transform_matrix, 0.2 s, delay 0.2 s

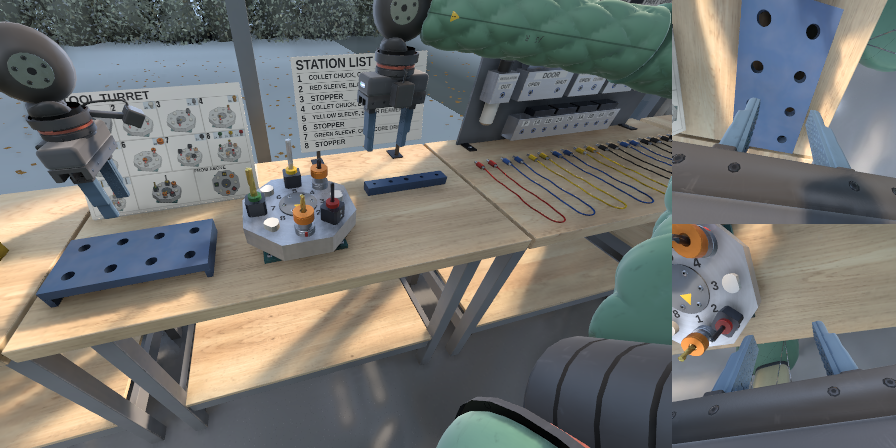R 565 -338 228, 0 1 -100, -9 -100 -1, 60. L 650 152 175, 1 0 -100, -99 17 -1, 51. Base. Camera 137 -37 459, 69 -31 -65, -41 -91 0
right matrix: 0.996 -0.090 -0.001 0.565 -0.090 -0.996 0.010 -0.338 -0.002 -0.009 -1.000 0.228; gripper: 0.060
left matrix: -0.166 -0.986 0.006 0.650 -0.986 0.166 0.001 0.152 -0.002 -0.006 -1.000 0.175; gripper: 0.051
base: 0.000 0.000 0.000

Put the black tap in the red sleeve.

right matrix: 0.996 -0.091 -0.002 0.565 -0.091 -0.996 0.003 -0.371 -0.002 -0.003 -1.000 0.227
